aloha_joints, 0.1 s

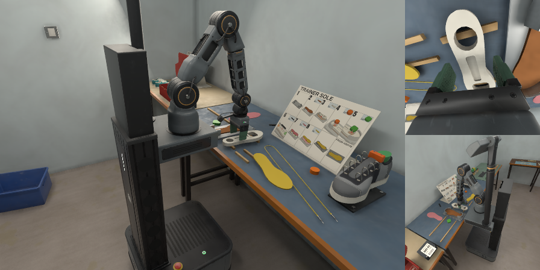R joints 8 28 139 1 13 -2, 347 -41 55, 0 0 -100, 11 99 0, 77. Torso joints 519. Base. Camera -367 -874 599, 46 76 -45, 86 -51 1
[0.143, 0.489, 2.426, 0.014, 0.227, -0.043, 0.82, 0.519, 0.000, 0.000, 0.000]

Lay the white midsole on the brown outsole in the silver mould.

[0.146, 0.537, 2.413, 0.016, 0.192, -0.044, 0.82, 0.519, 0.000, 0.000, 0.000]
